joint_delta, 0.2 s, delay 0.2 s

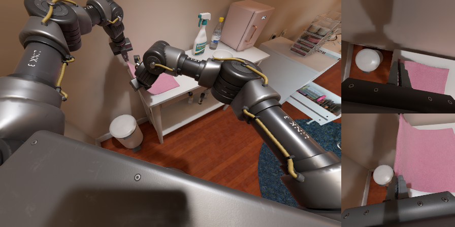R joints 87 -23 -86 66 -58 -28 -68, 519 302 899, 40 51 -76, 82 -56 6, 4. L joints 104 31 -122 45 -67 12 -29, 715 487 902, 27 17 -95, 68 -73 6, 4. Torso joints 639. Camera 118 20 1322, 53 15 -83, 27 -96 0

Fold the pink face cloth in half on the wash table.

R494524512476485536499498 L485499525530543457529499
